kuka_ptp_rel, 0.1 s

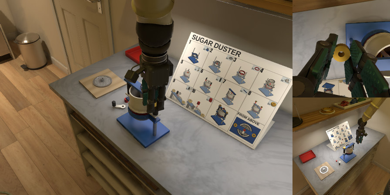R joints 167 32 -29 133 -49 -26 -123, 436 -505 227, 0 0 -100, 77 64 0, 24. Torso joints 773. Base. Camera -47 -655 680, 72 25 -65, 33 -94 0

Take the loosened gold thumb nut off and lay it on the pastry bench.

PTP_REL {A1 -2.13, A2 -1.29, A3 -1.22, A4 0.44, A5 3.66, A6 3.14, A7 6.83}
GRIP(14.6)
